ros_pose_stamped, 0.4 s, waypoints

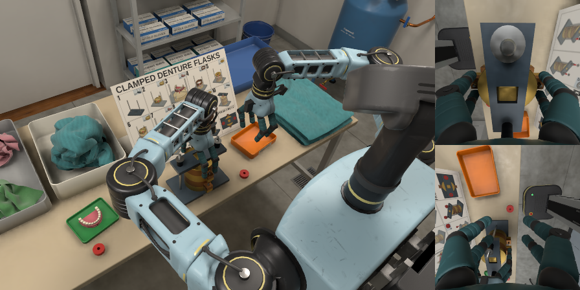R 431 -158 209, 0 0 -100, -100 5 0, 49, tips 19 -33 131, 19 33 131, -19 33 131, -19 -33 131. L 491 1 119, 0 0 -100, 100 -5 0, 100, tips 19 58 131, 19 -58 131, -19 -58 131, -19 58 131. Base. Camera -21 401 900, 50 -46 -74, -62 -78 7
right_pose: {position: {x: 0.4311, y: -0.1581, z: 0.2090}, orientation: {x: -0.689, y: 0.724, z: 0.000, w: 0.000}}
right_gripper: {position: 0.0493}
right_thumb: {thumb_x: 0.0186, thumb_y: -0.0328, thumb_z: 0.1314}
right_index: {index_x: 0.0186, index_y: 0.0327, index_z: 0.1312}
right_middle: {middle_x: -0.0186, middle_y: 0.0331, middle_z: 0.1313}
right_ring: {ring_x: -0.0186, ring_y: -0.0331, ring_z: 0.1313}
left_pose: {position: {x: 0.4909, y: 0.0010, z: 0.1188}, orientation: {x: 0.724, y: 0.689, z: 0.001, w: 0.000}}
left_gripper: {position: 0.1000}
left_thumb: {thumb_x: 0.0186, thumb_y: 0.0582, thumb_z: 0.1309}
left_index: {index_x: 0.0186, index_y: -0.0580, index_z: 0.1311}
left_middle: {middle_x: -0.0186, middle_y: -0.0581, middle_z: 0.1311}
left_ring: {ring_x: -0.0186, ring_y: 0.0580, ring_z: 0.1311}
base: {forward: 0.0000, left: 0.0000, turn_left: 0.000}

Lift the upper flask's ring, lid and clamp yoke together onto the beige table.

right_pose: {position: {x: 0.4312, y: -0.1582, z: 0.2089}, orientation: {x: -0.689, y: 0.724, z: 0.000, w: 0.000}}
right_gripper: {position: 0.0497}
right_thumb: {thumb_x: 0.0186, thumb_y: -0.0335, thumb_z: 0.1317}
right_index: {index_x: 0.0186, index_y: 0.0330, index_z: 0.1312}
right_middle: {middle_x: -0.0186, middle_y: 0.0328, middle_z: 0.1312}
right_ring: {ring_x: -0.0186, ring_y: -0.0340, ring_z: 0.1316}
left_pose: {position: {x: 0.4909, y: 0.0008, z: 0.1175}, orientation: {x: 0.724, y: 0.689, z: 0.001, w: 0.001}}
left_gripper: {position: 0.0845}
left_thumb: {thumb_x: 0.0186, thumb_y: 0.0462, thumb_z: 0.1309}
left_index: {index_x: 0.0186, index_y: -0.0460, index_z: 0.1311}
left_middle: {middle_x: -0.0186, middle_y: -0.0461, middle_z: 0.1311}
left_ring: {ring_x: -0.0186, ring_y: 0.0460, ring_z: 0.1311}
base: {forward: 0.0000, left: 0.0001, turn_left: 0.000}
